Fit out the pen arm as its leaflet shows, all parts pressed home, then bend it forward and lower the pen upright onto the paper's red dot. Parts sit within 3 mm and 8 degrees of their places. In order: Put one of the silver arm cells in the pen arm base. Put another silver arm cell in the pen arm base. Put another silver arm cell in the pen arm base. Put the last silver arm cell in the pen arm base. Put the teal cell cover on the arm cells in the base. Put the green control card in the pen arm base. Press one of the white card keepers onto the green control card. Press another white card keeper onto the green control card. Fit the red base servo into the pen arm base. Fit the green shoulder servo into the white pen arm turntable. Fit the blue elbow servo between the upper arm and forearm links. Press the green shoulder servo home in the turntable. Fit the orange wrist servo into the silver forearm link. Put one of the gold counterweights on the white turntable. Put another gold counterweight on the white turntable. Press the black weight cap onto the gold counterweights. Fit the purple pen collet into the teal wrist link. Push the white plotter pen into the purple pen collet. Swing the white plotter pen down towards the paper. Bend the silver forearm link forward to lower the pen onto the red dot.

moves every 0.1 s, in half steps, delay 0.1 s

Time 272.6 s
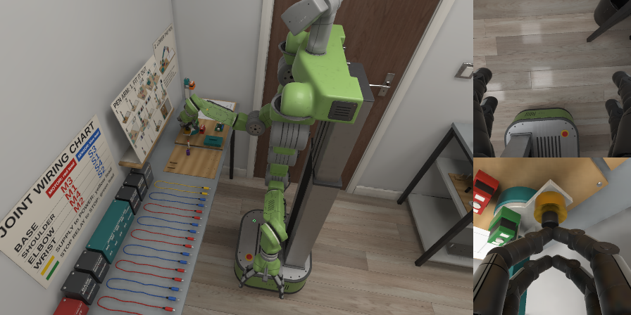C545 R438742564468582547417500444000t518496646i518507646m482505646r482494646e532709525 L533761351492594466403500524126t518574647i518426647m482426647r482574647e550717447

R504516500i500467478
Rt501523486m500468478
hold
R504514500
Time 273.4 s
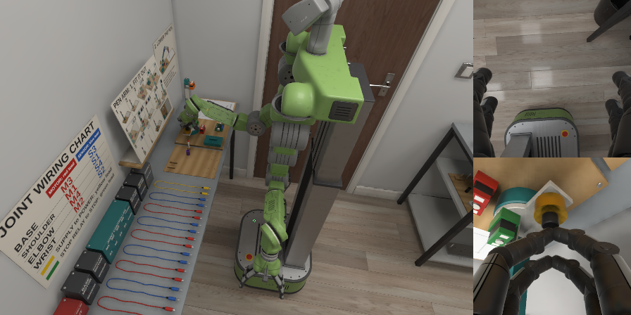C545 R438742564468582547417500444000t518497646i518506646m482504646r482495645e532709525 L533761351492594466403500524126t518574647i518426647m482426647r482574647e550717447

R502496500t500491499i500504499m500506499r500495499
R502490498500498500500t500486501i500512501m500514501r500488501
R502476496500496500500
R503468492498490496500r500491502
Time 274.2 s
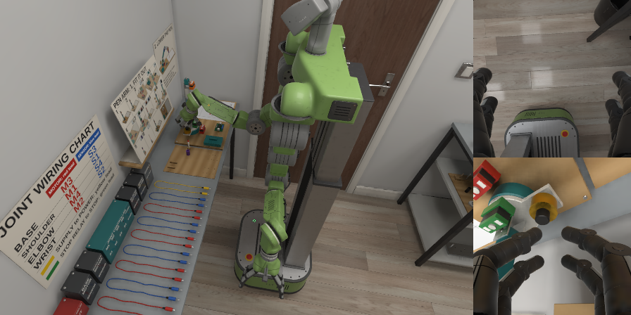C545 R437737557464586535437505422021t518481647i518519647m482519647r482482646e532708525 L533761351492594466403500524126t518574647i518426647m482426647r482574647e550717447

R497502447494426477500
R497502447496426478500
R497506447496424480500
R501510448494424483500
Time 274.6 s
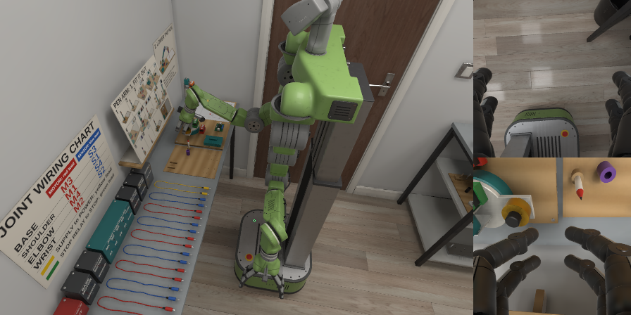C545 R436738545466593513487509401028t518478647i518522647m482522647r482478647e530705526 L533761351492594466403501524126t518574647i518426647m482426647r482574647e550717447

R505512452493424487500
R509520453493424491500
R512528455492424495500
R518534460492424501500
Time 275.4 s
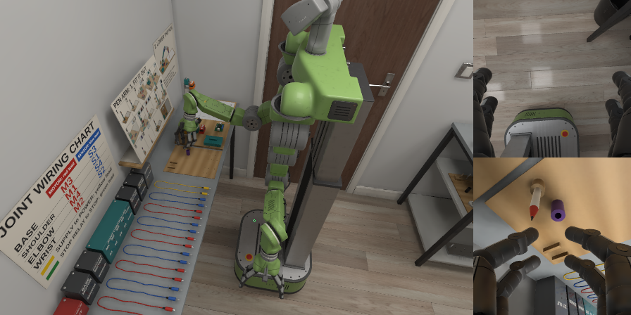C545 R441750526480594472581500441028t518478647i518522647m482522647r482478647e528704528 L533761351492594466403500524126t518574647i518426647m482426647r482574647e550717447

R509512493496480504500
R504504496
R502498498500500500500
hold
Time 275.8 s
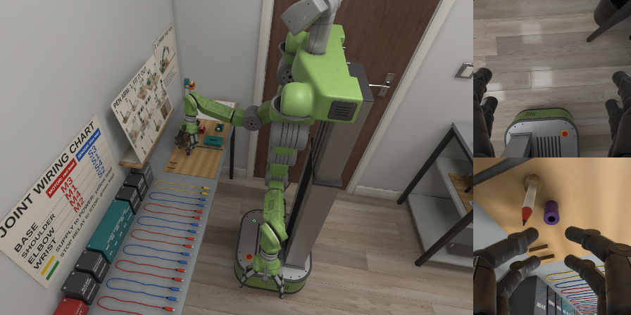C545 R442752524482593467587500451028t518478647i518522647m482522647r482478647e528704528 L533761351492594466403500524126t518574647i518426647m482426647r482574647e550717447

R502500500
R502508500
R502518500
R500528500
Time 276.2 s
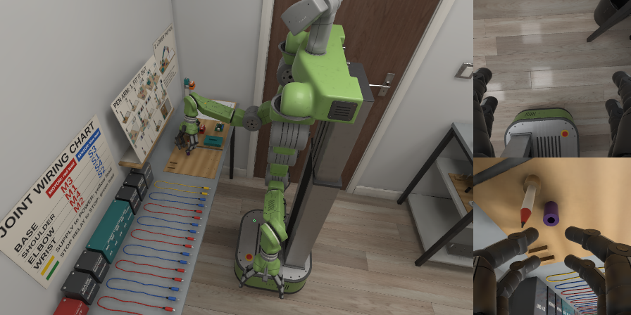C545 R442753524482593467587500451028t518478647i518522647m482522647r482478647e528704528 L533761351492594466403500524126t518574647i518426647m482426647r482574647e550717447

R500534500
R502532500
R502524500
R502512500
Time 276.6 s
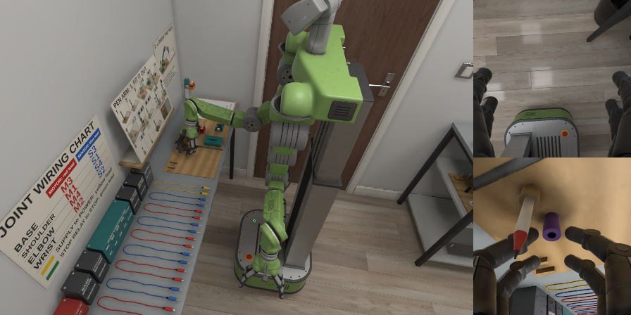C545 R442760524482593467587500451028t518478647i518522647m482522647r482478647e528706528 L533761351492594466403500524126t518574647i518426647m482426647r482574647e550717447

R502504500
hold
Rt500503500i500497500m500497500r500503500
Rt500508500i500491500m500492500r500508500
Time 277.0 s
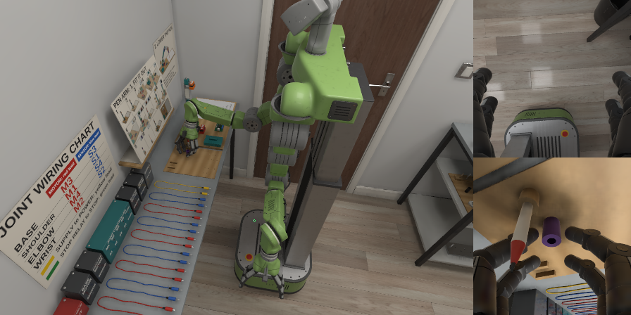C545 R442761524482593467587500451028t518478647i518522647m482522647r482478647e529706528 L533761351492594466403500524126t518574647i518426647m482426647r482574647e550717447

Rt500504500i500497500m500497500r500504500
Rt500505499i500492498m500492498r500507498
Rt500509496i500486494m500486494r500514494
Rt500514494i500479491m500480491r500520491
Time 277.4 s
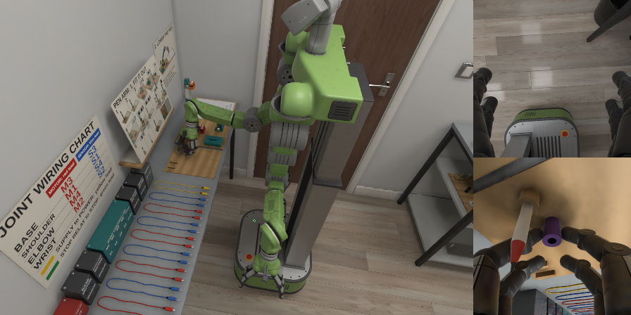C545 R442761524482593467587500451016t518484646i518516646m482515646r482485646e529706528 L533761351492594466403500524126t518574647i518426647m482426647r482574647e550717447

Ri500482492m500485493r500515493
Rt500514495m500491497r500509497
hold
hold
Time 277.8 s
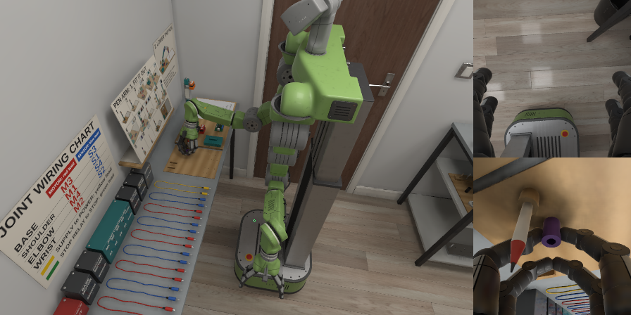C545 R442761524482593467587500451013t518485646i518514645m482506642r482494642e529706528 L533761351492594466403500524126t518574647i518426647m482426647r482574647e550717447

Ri500482493m500491496
hold
hold
hold
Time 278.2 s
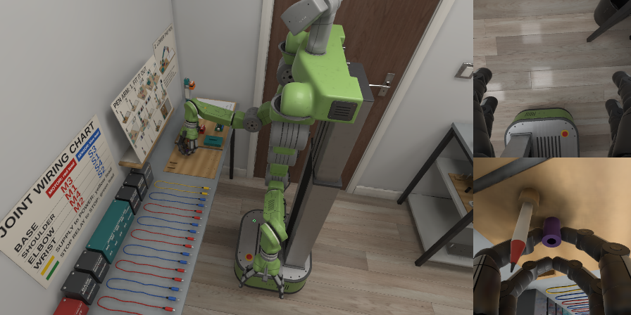C545 R442761524482593467587500451013t518485646i518515646m482506643r482494643e529706528 L533761351492594466403500524126t518574647i518426647m482426647r482574647e550717447

R502494500
R502488500
R500474502
R496458504
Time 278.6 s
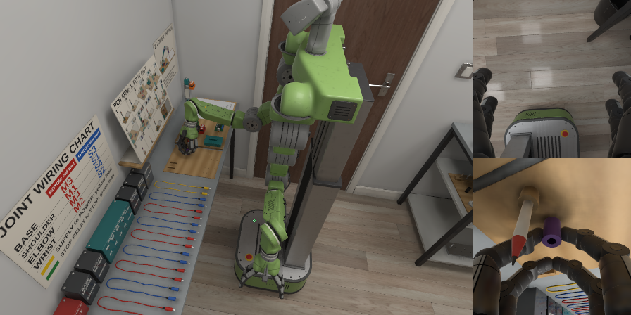C545 R442760524482593467587500451013t518486646i518515646m482506643r482494643e529706528 L533761351492594466403500524126t518574647i518426647m482426647r482574647e550717447

R489434507
R487412511500502500500
R488396517500506502500
R496392522500512504500
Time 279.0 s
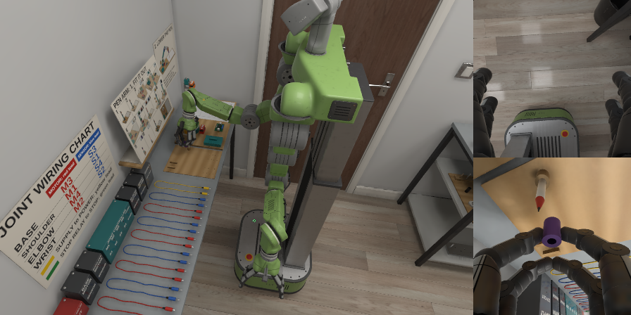C545 R440747526481593468587501451013t518486646i518515646m482506643r482494643e526703529 L533761351492594466403501524126t518574647i518426647m482426647r482574647e550717447

R507392531499520506500
R516396538499526508500
R520396540501530510500
R522398542501532510500
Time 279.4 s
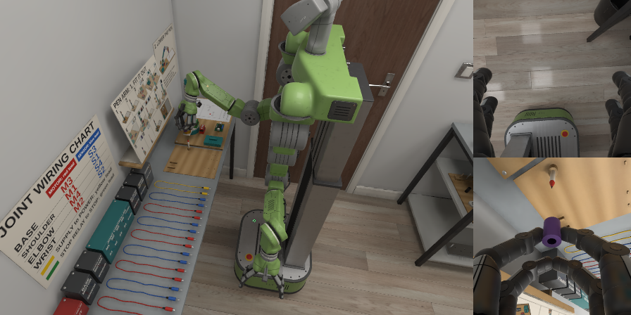C545 R441723533471591471578505437013t518486646i518515646m482506643r482494643e526698531 L533761351492594466403501524126t518574647i518426647m482426647r482574647e550717447

R522398542499532510500
R520398544499532510500
R513400550499530508500
R508404557500528504500
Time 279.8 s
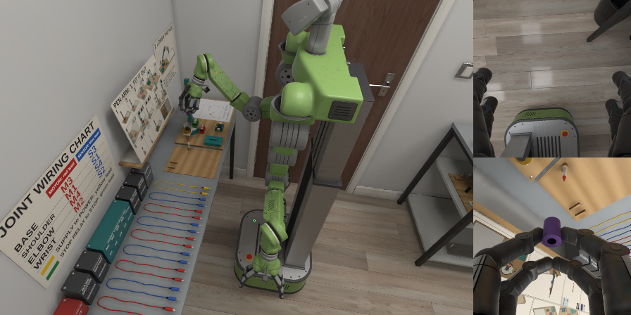C545 R445701542458588480561511421013t518486646i518515646m482506643r482494643e528694533 L533761351492594466403501524126t518574647i518426647m482426647r482574647e550717447

R500410566498526498500e479428526 Le500500498
R493418574497524494500e479408530 Le500502500
R484424579497520490500e470400535 Le500502502
R480428582497518488500e462400542 Le500502500
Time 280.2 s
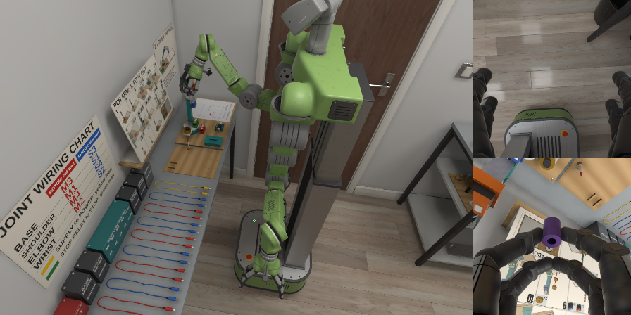C545 R444683557457589486546508411013t518486646i518515646m482506643r482494643e525680539 L533761351492594466403500524126t518574647i518426647m482426647r482574647e550717447

R478434584497518488500e462400542 Le500500498
R480442576497516488500
R487466555499512492500
R495492534498508496500
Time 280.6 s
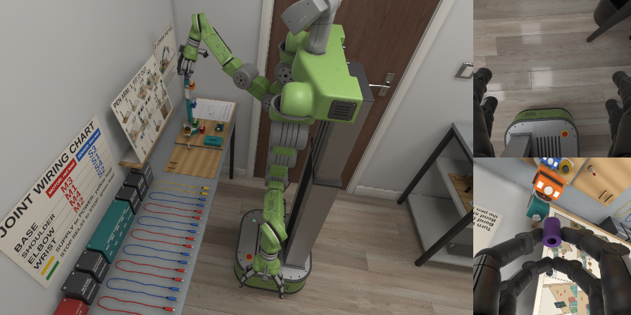C545 R440672572463592487537502407013t518486646i518515646m482506643r482494643e517659547 L533761351492594466403500524126t518574647i518426647m482426647r482574647e550717447

R499504514
hold
R502500498502500500500
hold
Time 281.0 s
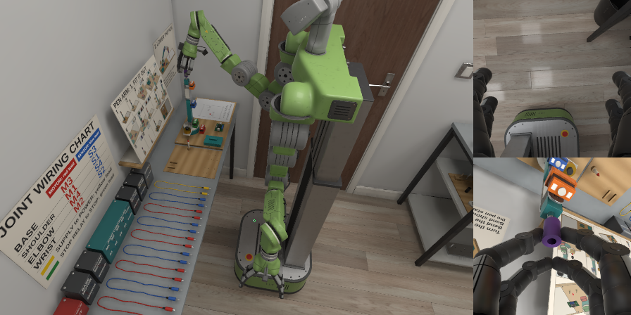C545 R439671576465593488534500406013t518486646i518515646m482506643r482494643e515656550 L533761351492594466403500524126t518574647i518426647m482426647r482574647e550717447

hold
hold
R500502498502500500500e500498496
R500506498e503500494
R502510498504500500500e503502494
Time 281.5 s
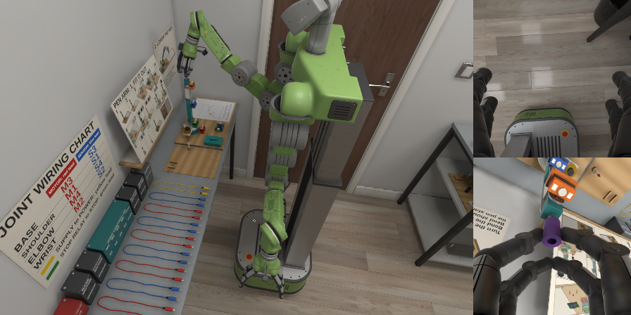C545 R439671576465593489533501406013t518486646i518515646m482506643r482494643e515656550 L533761351492594466403501524126t518574647i518426647m482426647r482574647e550717447

R502510498e503504494
R502508498e502504496
R502510500e500506498
R502510500e500508498
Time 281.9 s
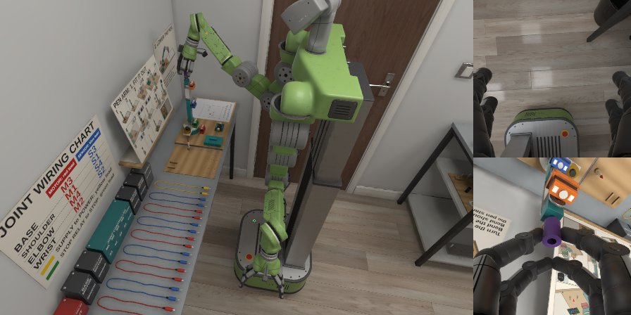C545 R439674576465593490534503406013t518486646i518515646m482506643r482494643e516657549 L533761351492594466403500524126t518574647i518426647m482426647r482574647e550716447

R502510498e498508498
R502510498e502506498
R502508498e502506500
R502508498
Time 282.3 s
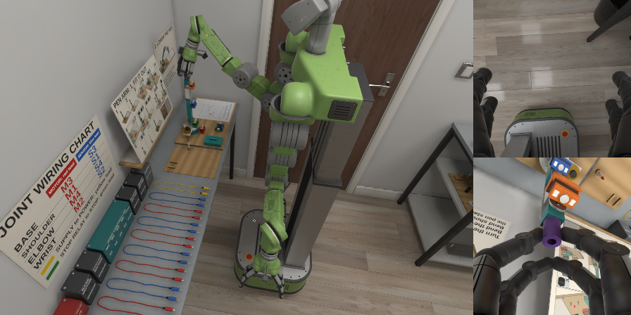C545 R439676576465593490534503406013t518486646i518515646m482506643r482494643e517658548 L533761351492594466403500524126t518574647i518426647m482426647r482574647e550717447

hold
hold
R500502498
R500500498t500510496i500487496m500493497r500507497
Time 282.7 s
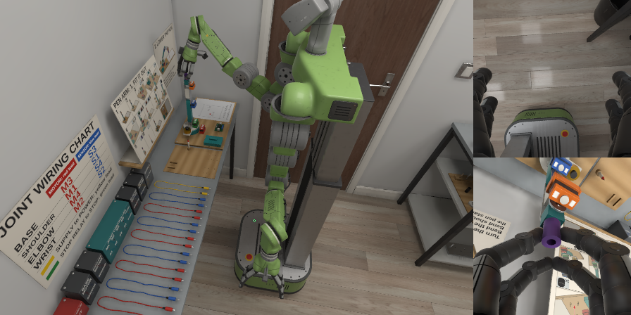C545 R439676576465593491534503406013t518486646i518514646m482506643r482494643e517659548 L533761351492594466403500524126t518574647i518426647m482426647r482574647e550717447

Rt500503499i500495499m500498499r500502499
Rt500499500i500501500m500501500r500499500
Rt500499500m500501500r500499500
Rt500498500i500502500m500502500r500498500
Rt500498500i500502500m500502500r500498500
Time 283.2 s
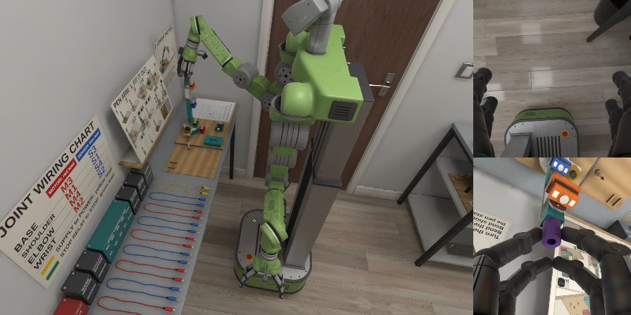C545 R439676576465593490534503406016t518484647i518516646m482507643r482492643e517658548 L533761351492594466403500524126t518574647i518426647m482426647r482574647e550717447

Rt500495500i500505500m500507501r500493501
Ri500505500m500510502r500490502
Ri500503500m500510502r500490502
Rm500508502r500493502
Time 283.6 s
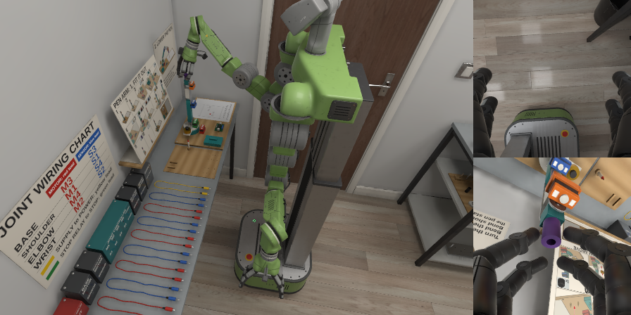C545 R439676576465593490534503406026t518479647i518521646m482514644r482485644e517659548 L533761351492594466403500524126t518574647i518426647m482426647r482574647e550717447

Rr500495502
R502498500m500503501
R502496500
R502480498
R502458498t500503500i500498500m500498500r500503500
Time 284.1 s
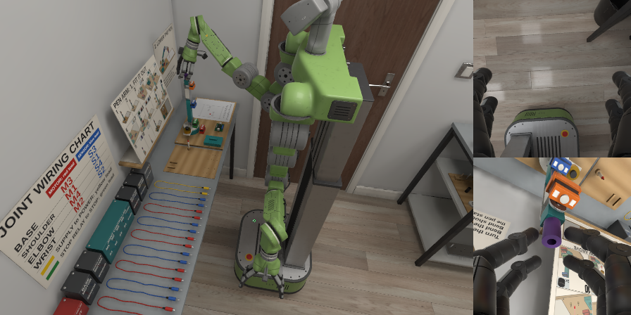C545 R439676576465593490534503406027t518478647i518521646m482520646r482479646e517659548 L533761351492594466403500524126t518574647i518426647m482426647r482574647e550717447

R498430498t500505500i500496500m500496500r500504500
R497414494r500504500
R503428474500504504500t500502500i500498500m500498500
R514464455499510510500t500506498i500492498m500492498r500509497
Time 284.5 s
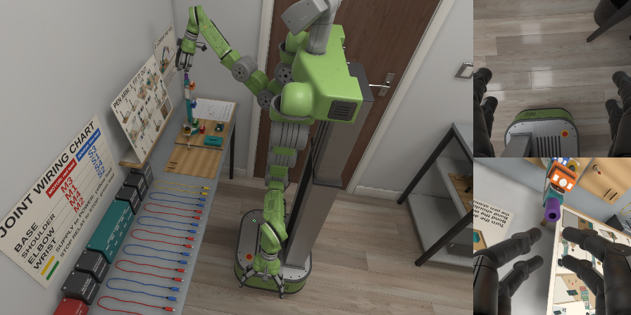C545 R438664576465593490533503406020t518483647i518518646m482518646r482482647e515649549 L533761351492594466403500524126t518574647i518426647m482426647r482574647e550717447

R525522446501514514500t500501500i500499500m500499500r500502500
R532566443501514514500t500505498i500494498m500494498r500507497e538612464 Le500498500
R530592443499512510500t500497501i500502501m500503501r500496501
R523602448497512506500t500498501
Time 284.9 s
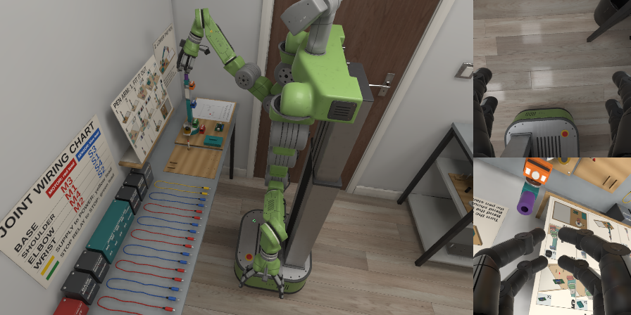C545 R442665566456590494525506403012t518486646i518514645m482514645r482487645e520660543 L533761351492594466403501524126t518574647i518426647m482426647r482574647e550717447

R515606453496510500500
R506606456496506496500r500498501
R502606458498504496500
R502606460499504494500
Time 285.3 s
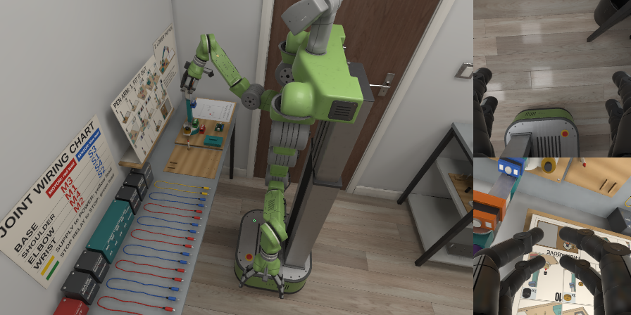C545 R444687556454589496518505402016t518484647i518516646m482516646r482484646e527680535 L533761351492594466403501524126t518574647i518426647m482426647r482574647e550717447

R502604460497504494500
R502604460497504494500
R502606460498506496500
R502606460498506496500
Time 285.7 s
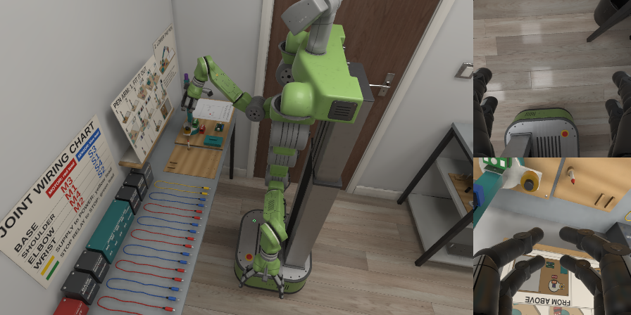C545 R444709547458591496515503401016t518484647i518516646m482516646r482484646e532693530 L533761351492594466403501524126t518574647i518426647m482426647r482574647e550717447

R502606460498504496500
R500602464498504496500
R493596471498504496500
R488586481
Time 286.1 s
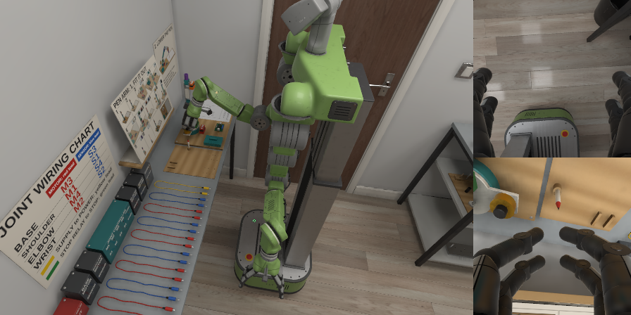C545 R444731539461592497511501401016t518484647i518516646m482516646r482484646e538702526 L533761351492594466403500524126t518574647i518426647m482426647r482574647e550717447

R485566492
R484546500500500500500
R490522503
hold
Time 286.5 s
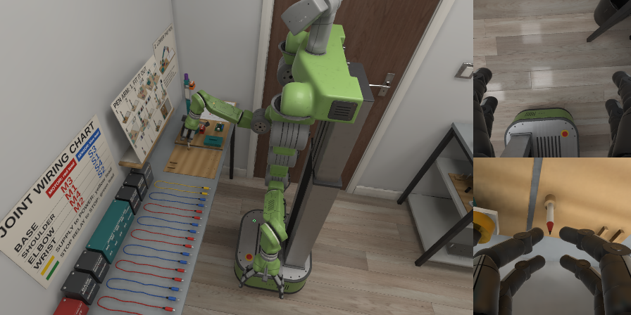C545 R441746537463593497510500401016t518484647i518516646m482516646r482484646e537706525 L533761351492594466403500524126t518574647i518426647m482426647r482574647e550717447

hold
hold
hold
R502508500
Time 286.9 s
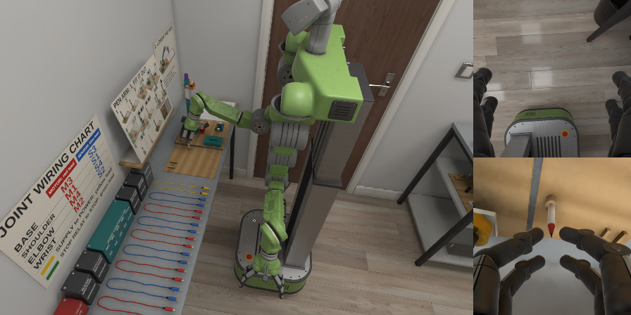C545 R440747537463593497510501401016t518484647i518516646m482516646r482484646e537706525 L533761351492594466403500524126t518574647i518426647m482426647r482574647e550717447

R502518500
R502528500
R502532500
R504530500
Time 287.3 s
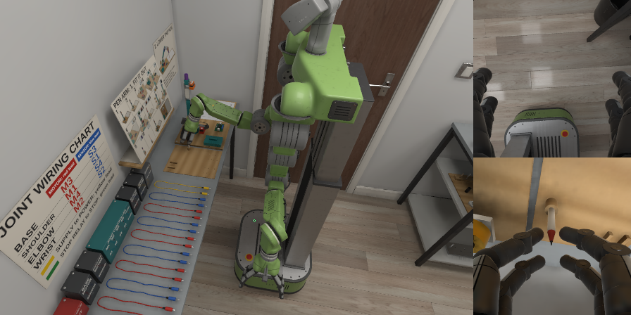C545 R440751537463593497510501401016t518484647i518516646m482516646r482484646e538707525 L533761351492594466403501524126t518574647i518426647m482426647r482574647e550717447

R502524500
R502514500
hold
hold
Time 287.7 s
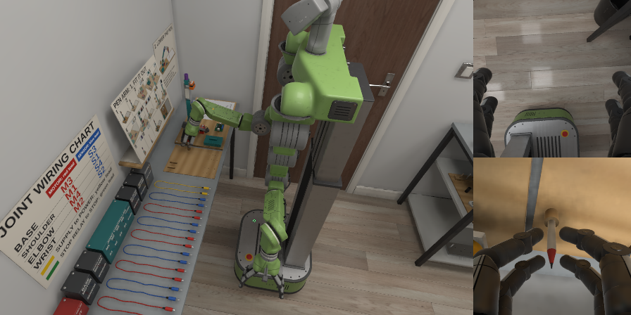C545 R440756537463593497510501401016t518484647i518516646m482516646r482484646e538708525 L533761351492594466403500524126t518574647i518426647m482426647r482574647e550717447

Rt500503500i500498500m500498500r500502500
Rt500505500i500496500m500496500r500505500
Rt500505500
Rt500505500i500496500m500496500r500505500
Rt500505500i500496500m500496500r500505500
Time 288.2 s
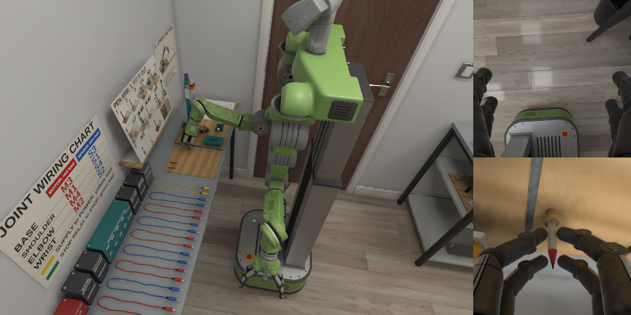C545 R440756537463593497510501401008t518489647i518513646m482513646r482488647e539708525 L533761351492594466403500524126t518574647i518426647m482426647r482574647e550717447

Rt500503500i500496500m500496500r500505500
Rt500500499i500501500m500496500r500505500
Rm500496500r500505500
Rt500500499m500496500
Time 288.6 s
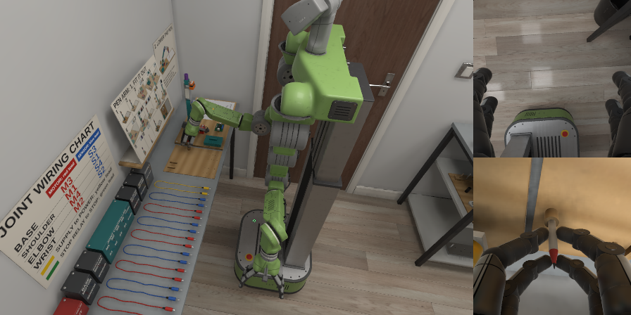C545 R440756537463593497510501401007t518490647i518513647m482509646r482493647e539708525 L533761351492594466403500524126t518574647i518426647m482426647r482574647e550717447

Rm500496500
R502498500t500504499i500494498m500496498r500505497
Rt500505498i500491497m500494497r500507496
hold
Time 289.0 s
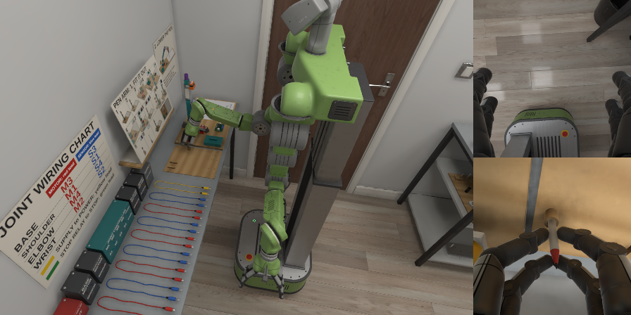C545 R440756537463593497510501401007t518490646i518513647m482507647r482494647e539708525 L533761351492594466403501524126t518574647i518426647m482426647r482574647e550717447

hold
R502492502i500494498
R502486502t500505498
R502478502
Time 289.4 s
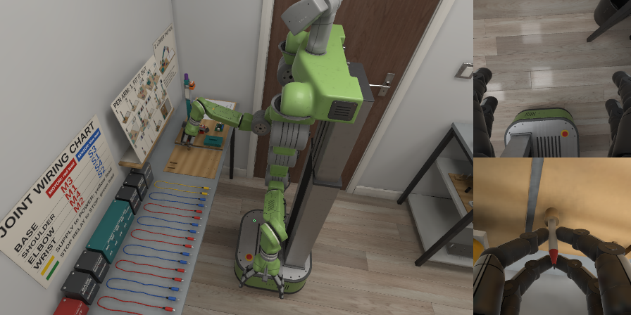C545 R440755537463593497510501401005t518490646i518511646m482507646r482495646e538708525 L533761351492594466403501524126t518574647i518426647m482426647r482574647e550717447

R504476500
R504476500
R502478500
R500486500
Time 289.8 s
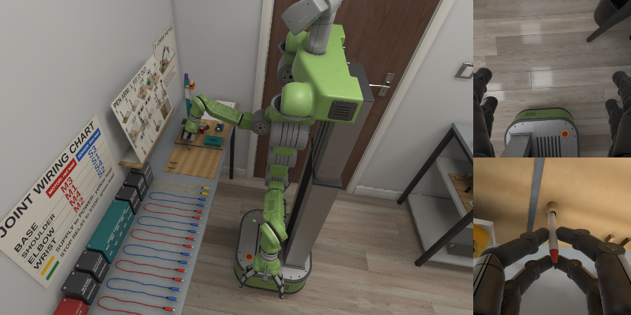C545 R440751538463593497510501401005t518491646i518512646m482507646r482495646e538707525 L533761351492594466403501524126t518574647i518426647m482426647r482574647e550717447

R502494500
R502498500
hold
R502496500
R502482500
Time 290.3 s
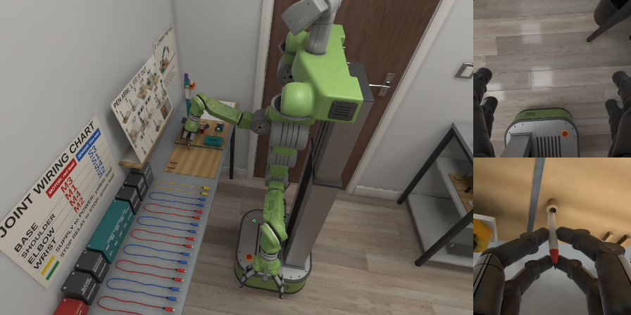C545 R440750538463593497510501401005t518491646i518512646m482507646r482495646e538707526 L533761351492594466403501524126t518574647i518426647m482426647r482574647e550717447

R502460500
R504432500
R504412500
R504400500e480462504 Le500502500
